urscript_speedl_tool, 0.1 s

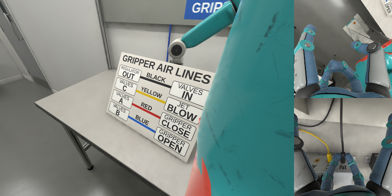R 129 329 500, 2 100 -3, -23 3 97, 96, tips 0 -95 109, 95 0 109, 0 14 125, -14 0 125. L -311 -191 57, 0 100 0, 54 0 84, 50, tips 0 32 123, 73 0 123, 0 -32 123, 17 0 79. Base. Head -57 35. Camera 411, 0 58 81, 100 0 0

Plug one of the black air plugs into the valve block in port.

speedl(in_tool([0.000, -0.004, 0.056, 0.00, 0.00, 0.00]), a=5) # right
rq_move(91) # right
set_thumb([0.000, 0.000, 0.000]) # right
set_index([0.000, 0.000, 0.000]) # right
set_middle([0.000, 0.000, 0.000]) # right
set_ring([0.000, 0.000, 0.000]) # right
speedl(in_tool([0.000, 0.000, 0.000, 0.00, 0.00, 0.00]), a=5) # left
rq_move(155) # left
set_thumb([0.000, 0.000, 0.000]) # left
set_index([0.000, 0.000, 0.000]) # left
set_middle([0.000, 0.000, 0.000]) # left
set_ring([0.000, 0.000, 0.000]) # left
set_base([0.000, 0.000, 0.00])
set_head([0.00, 0.00])
